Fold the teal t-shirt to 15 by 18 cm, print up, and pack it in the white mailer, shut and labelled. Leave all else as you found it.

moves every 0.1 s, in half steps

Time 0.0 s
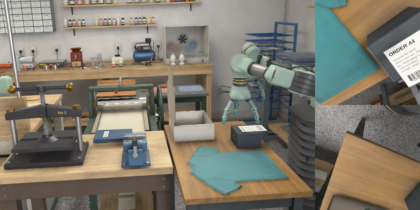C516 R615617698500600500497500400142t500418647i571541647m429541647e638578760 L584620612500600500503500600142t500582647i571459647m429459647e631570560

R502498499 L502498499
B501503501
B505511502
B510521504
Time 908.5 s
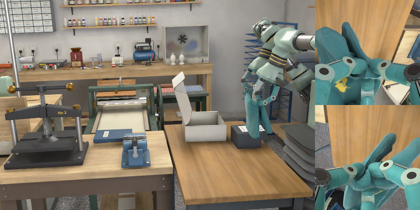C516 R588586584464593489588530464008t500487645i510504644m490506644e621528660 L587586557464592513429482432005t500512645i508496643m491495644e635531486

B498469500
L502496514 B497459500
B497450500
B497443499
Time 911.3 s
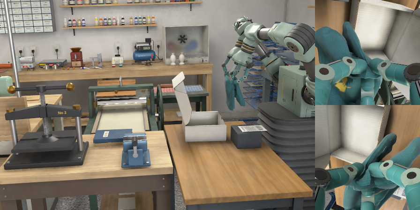C516 R585586678464593489588530464008t500487645i510504644m490506644e619528754 L584586651464592513429482432005t500512645i508496643m491495644e632531579

hold
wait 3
R502502501 L502500501
R502506501 L502504501
R501512502 L501512502
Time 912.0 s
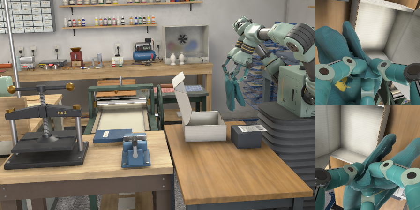C516 R585587678464593489588530464008t500487645i510504644m490506644e618528754 L584586651464592513429482432005t500512645i508496643m491495644e632531579

R501518502499500498500 L501520502499500498500
R499524504 L499526502
R497530505 L499532504
R497536505499500498500 L497536505499500498500
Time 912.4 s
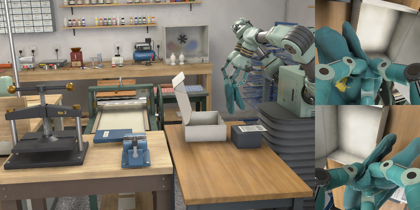C516 R585591679465593489588529464008t500487645i510504644m490506644e616530754 L583591652465593513429482432005t500512645i508496643m491495644e630533579

R497540505 L497540505501500498500
R497542505 L497542505
R495542506501498498500 L495542506501500498500
R495542504 L495542504
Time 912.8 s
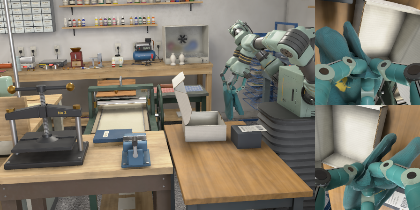C516 R584599680466593489589528464008t500487645i510504644m490506644e613533755 L582599653466593513429484432005t500512645i508496643m491495644e626536579

R495542504 L495542504
R495540504499500498500 L495540504
R495538504 L494538502
R492534502 L492536502
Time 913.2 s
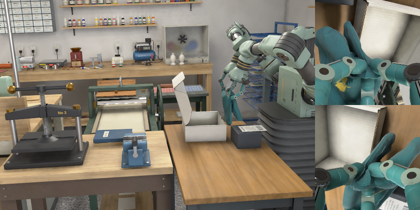C516 R582606680467594489589527464008t500487645i510504644m490506644e609536755 L581606653467593513428484432005t500512645i508496643m491495644e622539580

R488534502 L488534502
R484532501 L484532501
R481532499 L481532499
R477530501 L477530501
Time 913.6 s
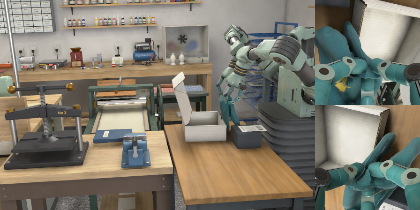C516 R579612680467594489589527464008t500487645i510504644m490506644e606540755 L578612653467593513428484432005t500512645i508496643m491495644e619542580

R475530501 L475530501
R473528502 L473528500500500500500
R475528501 L475526499
R475524501e486514494 L475524499e484514509
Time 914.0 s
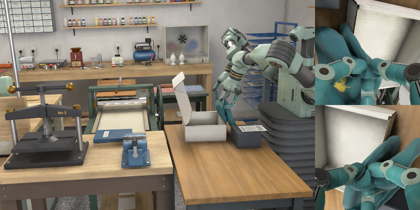C516 R574618680467594489589527464008t500487645i510504644m490506644e602543754 L573618653467594513428484432005t500512645i508496643m491495644e615546581

R475522501501500502500 L475522501
R475520501499500504500 L475520501499500504500
R475518501 L475518501
R475518501500502506500 L475518501500500506500
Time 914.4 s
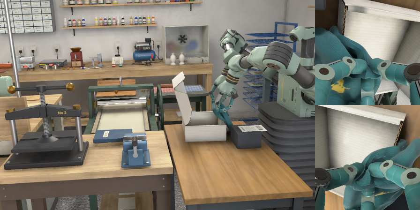C516 R569622680466593489589528464008t500487645i510504644m490506644e601545753 L568622653466593513428483432005t500512645i508496643m491495644e613548582

R473516502500502506500 L475516501502500506500
R475516501500500506500 L475516499500500506500
R475514501500500506500 L475514499500500506500
R475514501500500508500 L475516501500500506500
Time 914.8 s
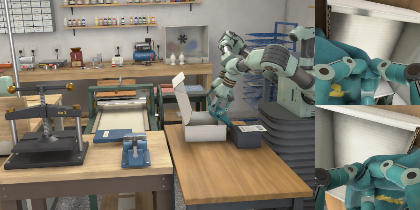C516 R565625680462592489588531464008t500487645i510504644m490506644e599548753 L563625653463592513429481432005t500512645i508496643m491495644e611550583

R477514501 L475514501500498508500
R477516501500500508500 L477514501500498508500
R475516499500500508500 L475514501500498508500
R475516499500500508500 L475516501500500508500
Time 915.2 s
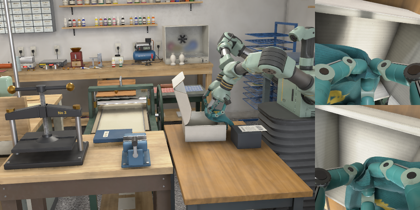C516 R560628680458590489586535464007t500487645i510504644m490506644e597550752 L559628653459590513431478432005t500512645i508496643m491495644e609552584

R473516500498502509500 L473516500500500508500
R475516501498502509500 L475516499501500510500
R475514501501500510500 L475514499501500510500
R478512503500500508500 L479514500500500508500
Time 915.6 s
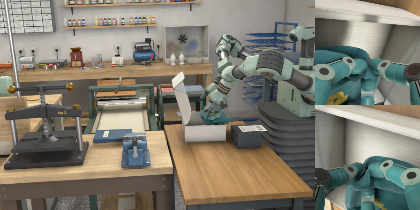C516 R555631680454588489584540463007t500487645i510504644m490506644e595552751 L554631653454588513432474432005t500512645i508496643m491495644e607555584

R482510501500500508500 L482510501500500508500
R485508500 L485508500
R490504501499500504500 L490504501i491505495
hold
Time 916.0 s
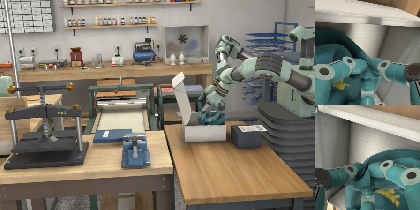C516 R552633680451587489583542463007t500487645i510504644m490506644e594554750 L551632653451586513433472432005t500512645i508496643m491495644e605557585

hold
hold
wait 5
R500500500 L500500500501500502500
R498502499501500502500 L498502499
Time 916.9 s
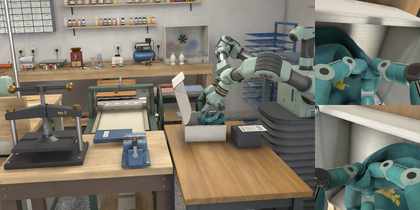C516 R552633680451586489583542463007t500487645i510504644m490506644e594554750 L550633653451586513433472432005t500512645i508496643m491495644e605557585

R493504498501500504500 L493504498501498504500
R489506499501502504500 L489506497499498504500
R483508499500502506500 L483508499500498506500
R481510499500502506500 L481510499500500506500
